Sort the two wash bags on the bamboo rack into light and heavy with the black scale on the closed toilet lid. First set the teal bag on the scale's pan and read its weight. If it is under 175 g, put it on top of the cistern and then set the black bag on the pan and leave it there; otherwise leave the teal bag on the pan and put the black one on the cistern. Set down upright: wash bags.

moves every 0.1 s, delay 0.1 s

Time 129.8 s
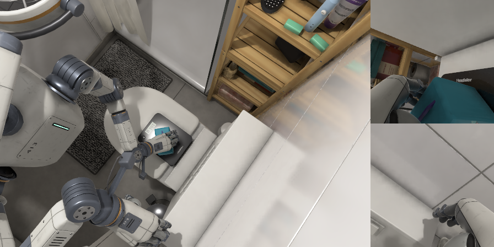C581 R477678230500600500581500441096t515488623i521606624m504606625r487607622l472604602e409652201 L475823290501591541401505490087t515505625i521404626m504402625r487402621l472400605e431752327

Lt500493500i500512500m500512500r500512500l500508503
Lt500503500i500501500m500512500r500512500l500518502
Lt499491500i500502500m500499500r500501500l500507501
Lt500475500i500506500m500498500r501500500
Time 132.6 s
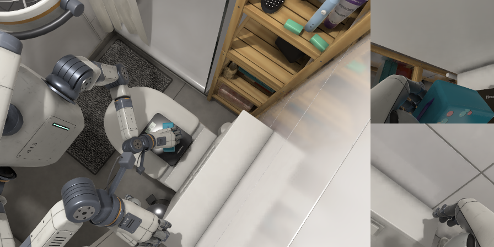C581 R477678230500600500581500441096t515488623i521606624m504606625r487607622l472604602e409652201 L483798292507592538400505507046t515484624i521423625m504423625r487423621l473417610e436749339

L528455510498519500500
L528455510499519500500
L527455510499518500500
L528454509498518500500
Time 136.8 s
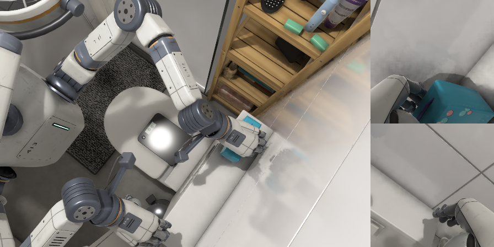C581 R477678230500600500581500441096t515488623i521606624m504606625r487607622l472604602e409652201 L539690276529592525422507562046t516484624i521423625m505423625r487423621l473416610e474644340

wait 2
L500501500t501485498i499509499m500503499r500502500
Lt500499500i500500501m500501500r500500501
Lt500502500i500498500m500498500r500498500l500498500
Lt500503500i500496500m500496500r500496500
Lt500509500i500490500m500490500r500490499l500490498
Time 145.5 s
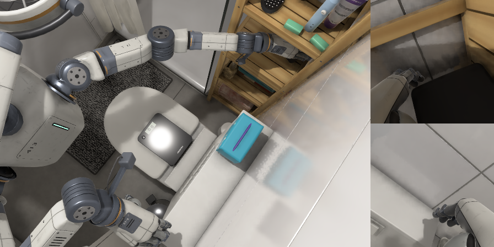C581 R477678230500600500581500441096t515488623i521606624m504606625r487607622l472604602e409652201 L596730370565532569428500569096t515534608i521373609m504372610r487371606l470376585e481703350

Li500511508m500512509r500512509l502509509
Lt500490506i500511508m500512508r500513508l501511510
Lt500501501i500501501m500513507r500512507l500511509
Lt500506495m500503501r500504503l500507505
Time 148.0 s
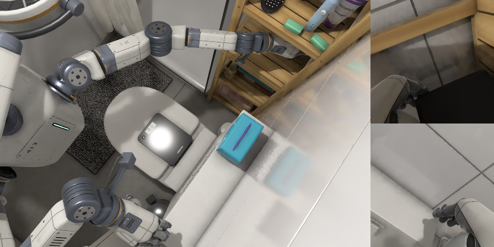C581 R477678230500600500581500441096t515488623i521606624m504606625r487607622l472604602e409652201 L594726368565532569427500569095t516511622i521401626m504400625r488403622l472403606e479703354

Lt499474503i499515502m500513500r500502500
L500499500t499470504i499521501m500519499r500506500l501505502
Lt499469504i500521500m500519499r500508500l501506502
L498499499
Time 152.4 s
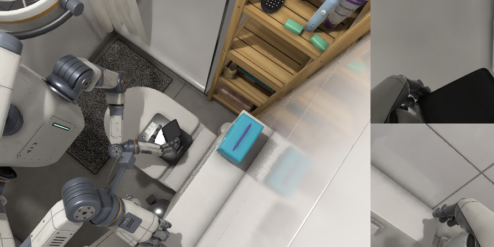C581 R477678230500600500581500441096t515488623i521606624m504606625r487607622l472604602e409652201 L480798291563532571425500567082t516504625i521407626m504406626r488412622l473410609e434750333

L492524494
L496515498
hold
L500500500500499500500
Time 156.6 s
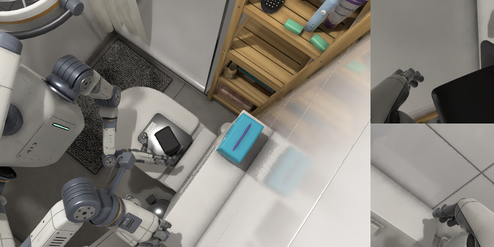C581 R477678230500600500581500441096t515488623i521606624m504606625r487607622l472604602e409652201 L472804283563533570425500566096t515535608i521372608m504372610r488371606l470376585e429752322

L492455494498500502500
L493456495498500502500e504499509
L494460496498500502500e502500504
L496471498e497500502
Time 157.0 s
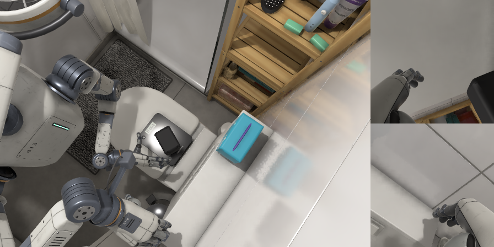C581 R477678230500600500581500441096t515488623i521606624m504606625r487607622l472604602e409652201 L469785280562537569425500567096t515535608i521372608m504372610r488371606l470376585e429752328

L498487500
hold
hold
hold
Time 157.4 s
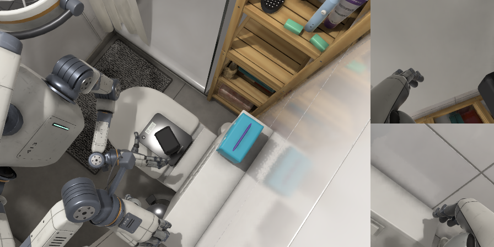C581 R477678230500600500581500441096t515488623i521606624m504606625r487607622l472604602e409652201 L468779280561538569425500566096t515535608i521372608m504372610r488371606l470376585e429752329

hold
hold
hold
hold
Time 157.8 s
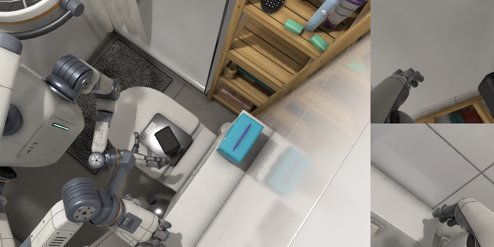C581 R477678230500600500581500441096t515488623i521606624m504606625r487607622l472604602e409652201 L468779280562538569425500566096t515535608i521372608m504372610r488371606l470376585e429752329

hold
hold
hold
hold
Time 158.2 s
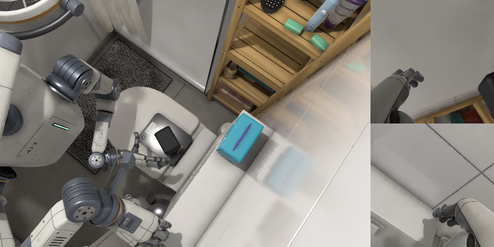C581 R477678230500600500581500441096t515488623i521606624m504606625r487607622l472604602e409652201 L468779280562538569425500566096t515535608i521372608m504372610r488371606l470376585e429752329

done
